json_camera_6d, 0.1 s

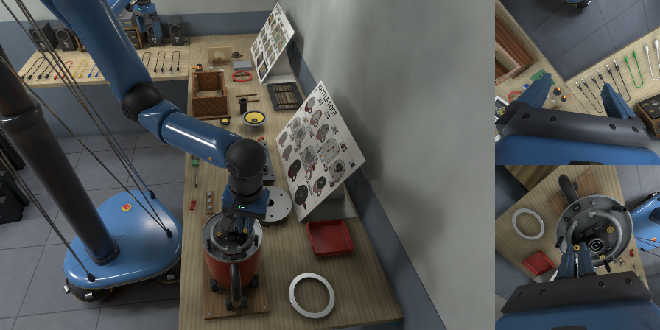R -4 146 736, 0 71 71, -97 -17 16, 9. L -447 -608 1423, 0 71 70, -80 -42 43, 94. Base. Camera 841, 0 -71 -70
{"right": {"position": [-0.004, 0.146, 0.736], "rotation": [-0.233, 0.688, -0.688, -0.973, -0.168, 0.162], "gripper": 0.009}, "left": {"position": [-0.447, -0.608, 1.423], "rotation": [-0.598, 0.565, -0.569, -0.802, -0.420, 0.425], "gripper": 0.094}, "base": [0.000, 0.000, 0.000]}

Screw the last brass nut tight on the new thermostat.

{"right": {"position": [-0.003, 0.146, 0.736], "rotation": [-0.267, 0.683, -0.680, -0.964, -0.186, 0.192], "gripper": 0.000}, "left": {"position": [-0.447, -0.608, 1.422], "rotation": [-0.598, 0.565, -0.569, -0.802, -0.420, 0.425], "gripper": 0.094}, "base": [0.000, 0.000, 0.000]}
